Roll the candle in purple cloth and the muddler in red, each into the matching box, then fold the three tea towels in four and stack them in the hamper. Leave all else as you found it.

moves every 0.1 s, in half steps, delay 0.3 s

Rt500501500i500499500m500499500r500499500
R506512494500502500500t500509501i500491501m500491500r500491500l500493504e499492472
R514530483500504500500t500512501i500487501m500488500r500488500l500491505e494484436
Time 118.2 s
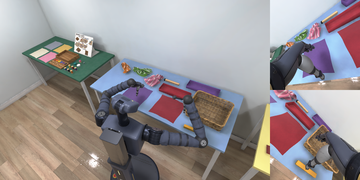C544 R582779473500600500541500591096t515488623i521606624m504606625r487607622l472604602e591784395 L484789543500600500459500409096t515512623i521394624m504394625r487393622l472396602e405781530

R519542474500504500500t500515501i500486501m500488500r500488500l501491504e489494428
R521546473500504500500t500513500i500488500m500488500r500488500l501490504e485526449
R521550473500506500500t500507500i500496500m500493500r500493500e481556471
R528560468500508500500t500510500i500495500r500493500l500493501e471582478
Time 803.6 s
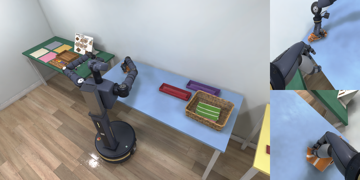C544 R436833689510599493421512560000t515538626i517551626m506544573r490540565l479540558e472777605 L375787666500600500418500442031t515485624i515422625m506456574r490460566l479461560e284762622

Rm500500497r500500497l500500498
Rm500500497l500500498
Rm500500497r500501497l500501498
Rm500500497l500501498
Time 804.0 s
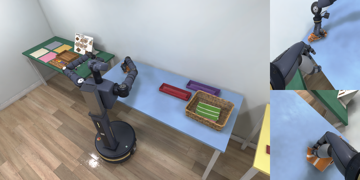C544 R436833689510599493421512560000t514538626i517551626m506544569r490540561l479540555e472777605 L375787666500600500418500442031t515485624i515422625m506456574r490460566l479461560e284762622

Rr500501498l500501498
Rm500501498r500501498
Rl500501499
Rm500501499r500501499
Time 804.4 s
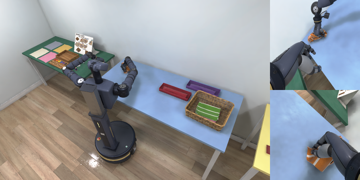C544 R436833689510599493421512560000t514538626i517551626m506544565r490541558l479541553e472777605 L375787666500600500418500442031t515485624i515422625m506456574r490460566l479461560e284762622

Rr499502499
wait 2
R500488500
R501476499
R500466497501502501500
R500462497e515476495
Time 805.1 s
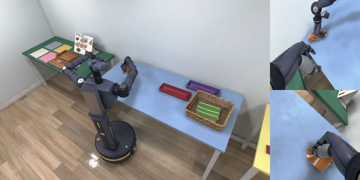C544 R436833689510599493421512560000t514538626i517551626m506545563r490543556l478542551e472777605 L375787666500600500418500442031t515485624i515422625m506456574r490460566l479461560e284762622

R501458496501502501500e517470497
R500456494503502503500
R501452493501502504500
R500448492500502503500
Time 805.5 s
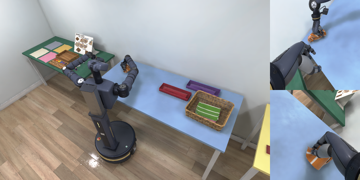C544 R436826689509599493421511560000t514538626i517551626m506545563r489543556l478542551e474774604 L375787666500600500418500442031t515485624i515422625m506456574r490460566l479461560e284762622

R503444489501504501500
R503444486503502503500
R505440483501502504500
R507440479501502504500
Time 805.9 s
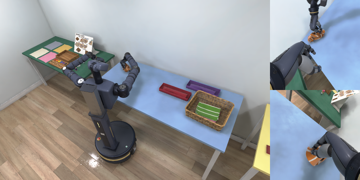C544 R436815687507600495422509562000t514538626i517551626m506545563r489543556l478542551e478768603 L375787666500600500418500442031t515485624i515422625m506456574r490460566l479461560e284762622

R508438474503502503500
R509438470503502503500e536462477
R511436469501502504500e535462475
R512438464501504504500
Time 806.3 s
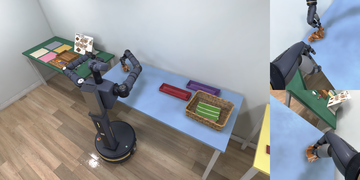C544 R437802683504600497423505564000t514538626i517551626m506545563r489543556l478542551e484763600 L375787666500600500418500442031t515485624i515422625m506456574r490460566l479461560e284762622

R512440464
R515442464501502504500
R515444464501502504500
R515448464503504503500
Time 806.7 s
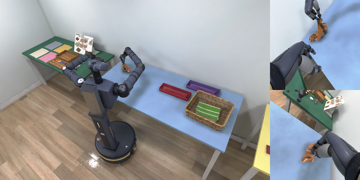C544 R439789676502600499424502565000t514538626i517551626m506545563r489543556l478542551e492755595 L375787666500600500418500442031t515485624i515422625m506456574r490460566l479461560e284762622

R513450463501504501500
R515452462500504503500
R516456460500504503500
R519458460501504501500e528478466
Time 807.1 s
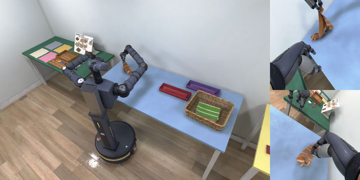C544 R442777669500600501426499567000t514538626i517551626m506545563r489543556l478542551e499751589 L375787666500600500418500442031t515485624i515422625m506456574r490460566l479461560e284762622

R519460460501504501500e525480468
R518464461501504501500e523486470
R518468464501504501500e522490471
R518470464500504503500e521488470
